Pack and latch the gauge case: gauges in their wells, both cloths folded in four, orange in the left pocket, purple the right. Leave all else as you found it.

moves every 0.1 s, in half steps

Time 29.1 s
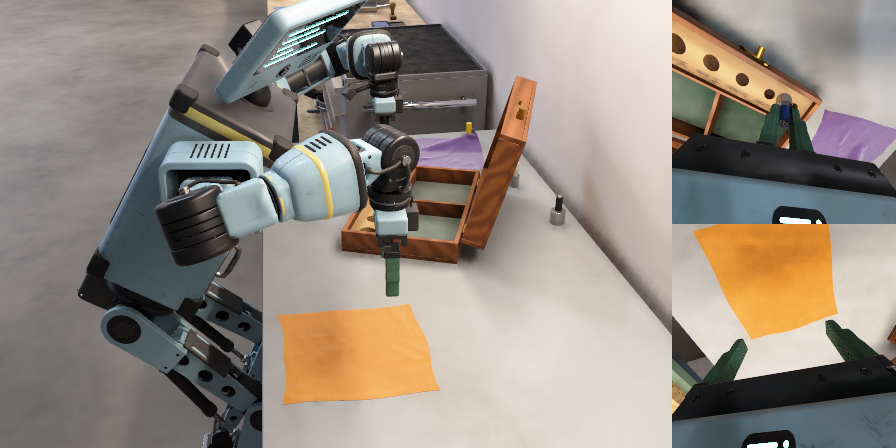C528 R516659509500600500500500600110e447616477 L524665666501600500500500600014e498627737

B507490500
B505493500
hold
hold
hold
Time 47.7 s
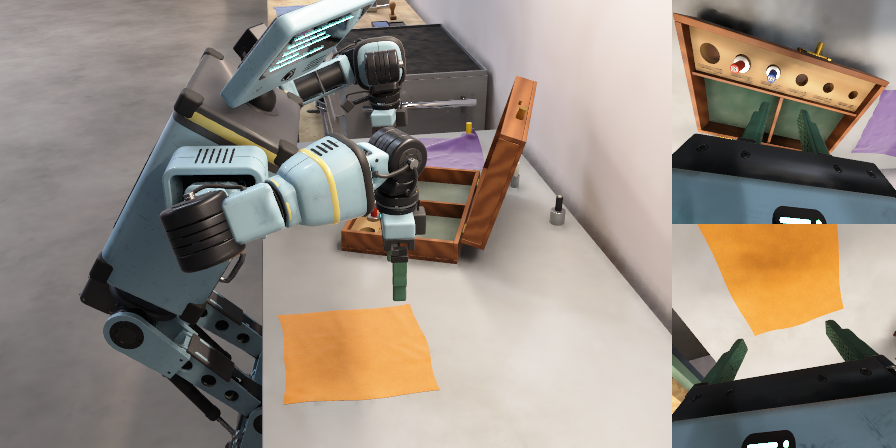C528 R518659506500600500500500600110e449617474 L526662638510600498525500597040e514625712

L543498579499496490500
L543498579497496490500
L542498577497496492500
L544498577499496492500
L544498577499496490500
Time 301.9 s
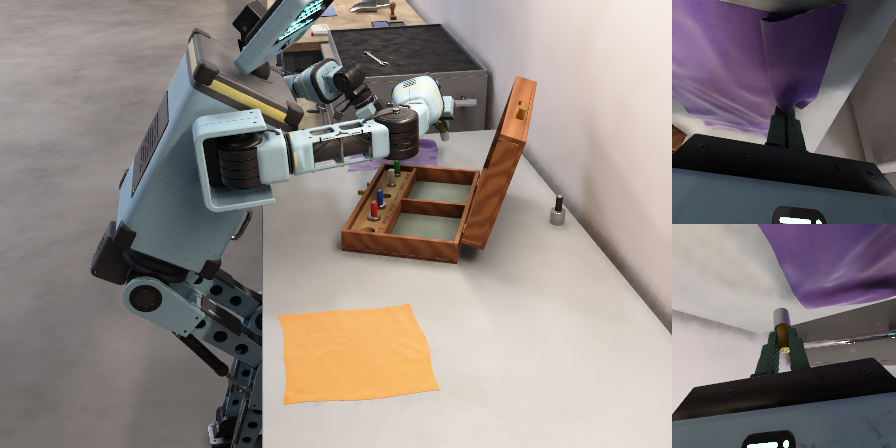C528 R568677730536570562408514538014e528640623 L531694746549587490521500598002e447668799

R480450467e507464463 L500504500
R477454462500502502500e506464456 L502504500
R472464452497508504500e505468452
R470480443497514508500e505476452 L500500500500500500514e502500500
R472486440497518508500e503476450 L500500500500500500508e502502500
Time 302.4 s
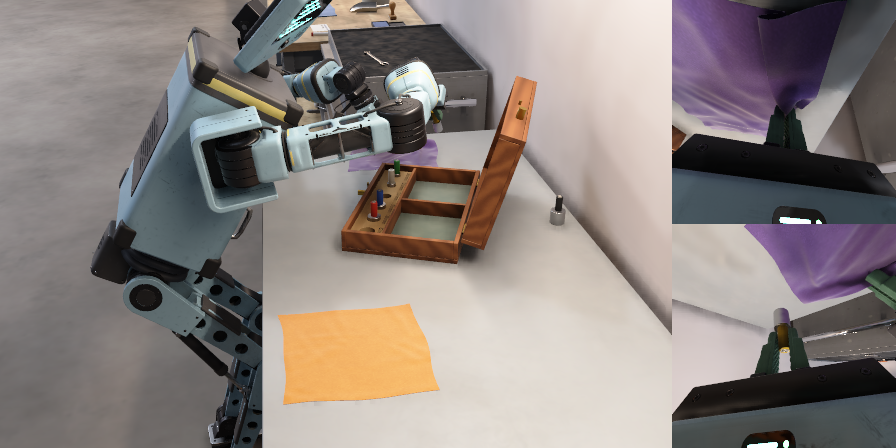C528 R561667717538572558411512544014e529631611 L531695746549586490521500598010e447667799

R470500437495518509500e502486454 L498504498500500500514
R470490439497518510500e499480451
R468496439497516510500 L500502500500500500510
R468498437495516507500
R468494437495518507500 L500500500500500500508
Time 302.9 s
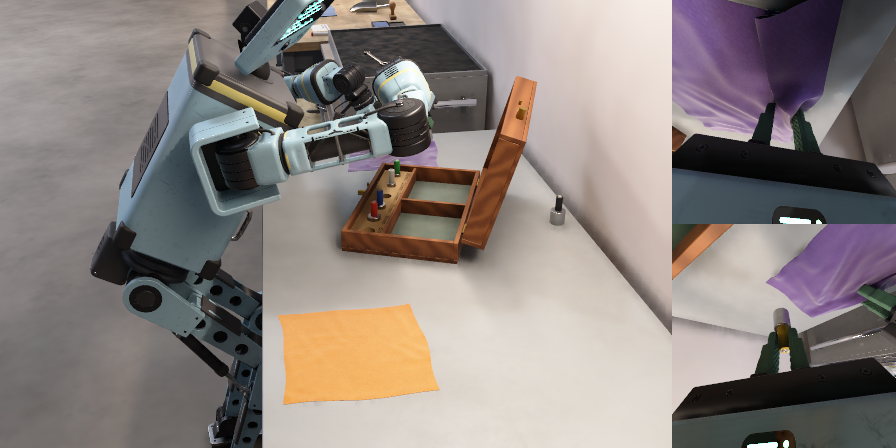C528 R553666700542577549419507558014e529628598 L531695746549586490521500598032e447668799

R466496439497518510500
R466496439497518510500 L500500500500500500507
R468496437497518510500e490480458
R468496437495516509500 L500500500502500500508
R466496437495516507500
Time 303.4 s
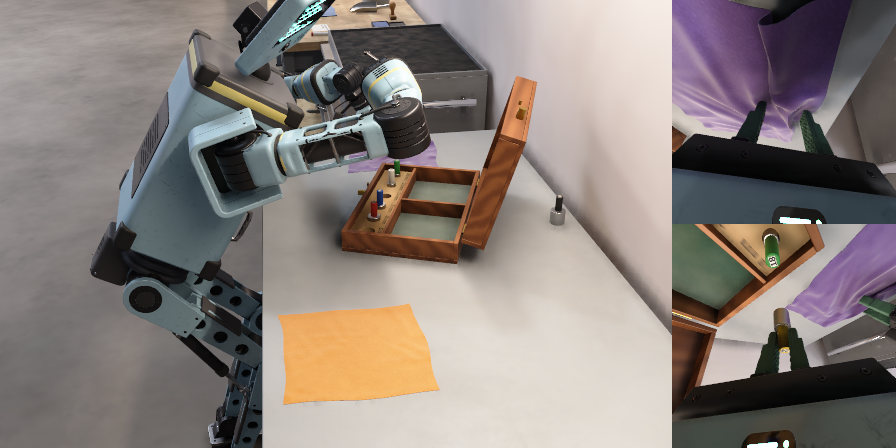C528 R544665683542582539429503570014e527624586 L531695746549586490521499598048e447669799

R466494437497518508500 L500500500500500500508
R468496439497518510500
R468496439495516509500
R466496439495516509500
R468494439497518508500
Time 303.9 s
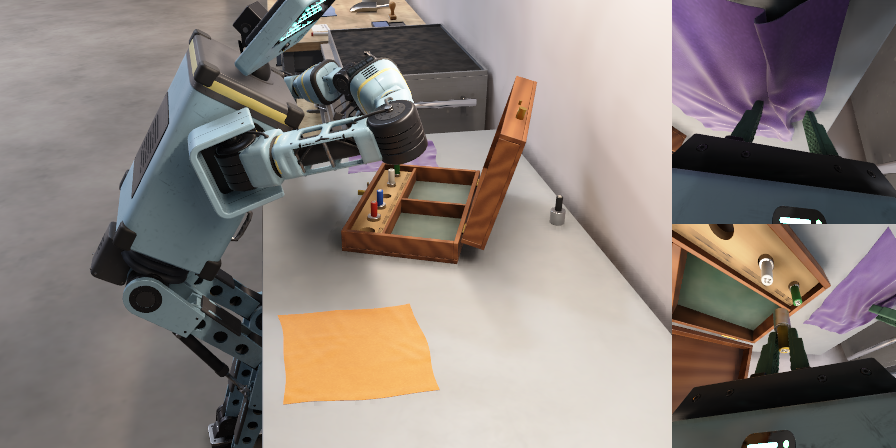C528 R535663666541586530440501580014e524621575 L531695746549586490521499598056e447669799

R468494437497518508500e482486459
R466496439495518509500e481486461
R466498437495518509500e479490461 L500492500
R468504439497516510500e478498458 L500484500
R473516448497514508500 L500472500
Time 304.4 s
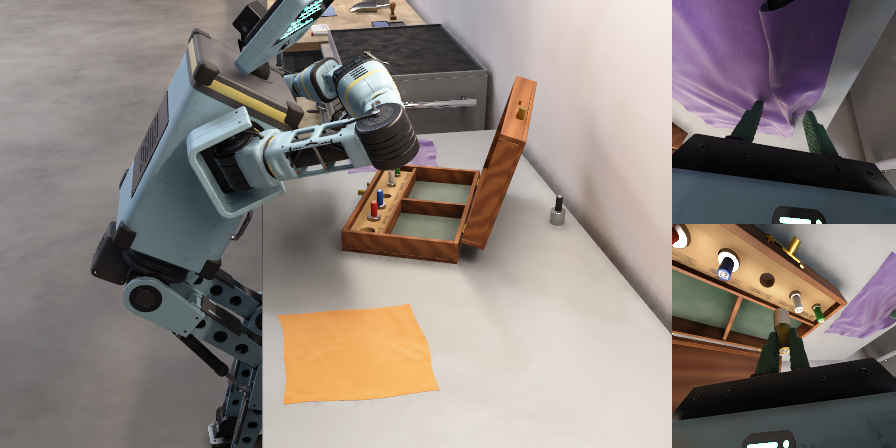C528 R526663650539590520454500589014e519619563 L531692746549586490521500598056e447668799

R478536458497512506500 L500468500
R487546478 L500460500
R495548491 L500460500
R498540498 L500462500
R500528500 L500470500
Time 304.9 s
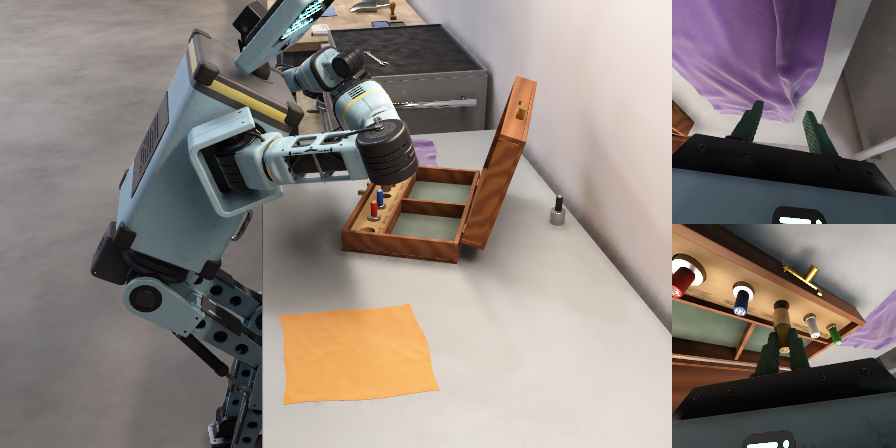C528 R524674645538591518458500591014e518625559 L531683746549586490521499598056e450665798

R500514502 L500482500
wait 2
R500498500
hold
R500502500
R502506502
R502510502
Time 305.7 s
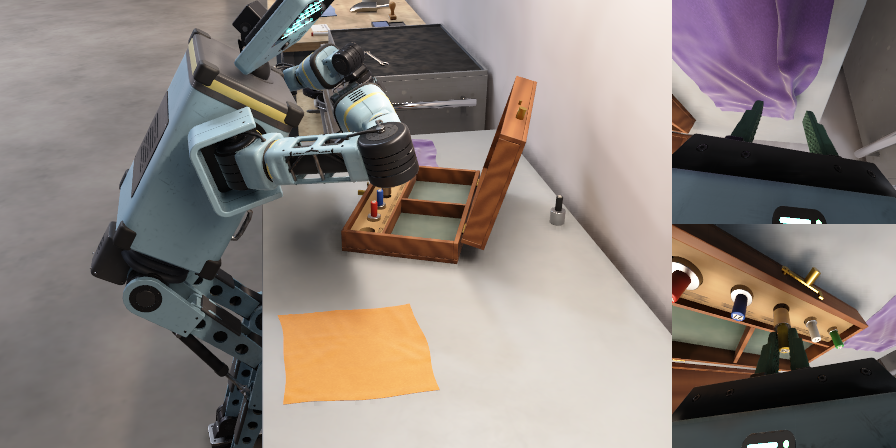C528 R524677645538591518458500591014e519626560 L531681746549586490521499598056e451664798

R500510502
R498510500
R498510500
R500510500
R500510500
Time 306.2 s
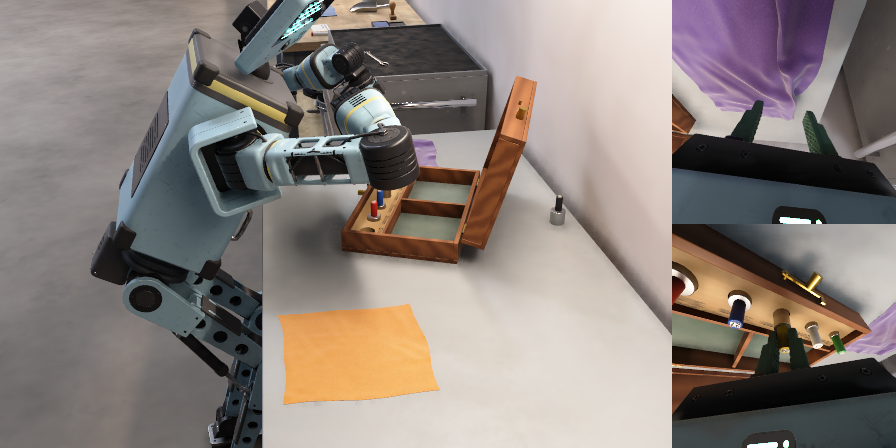C528 R524679646538591518458500591014e519628560 L531681746549586490521499598056e451664798

R500508500
R500508500
R500510500
R500510500e500498500
R500510500
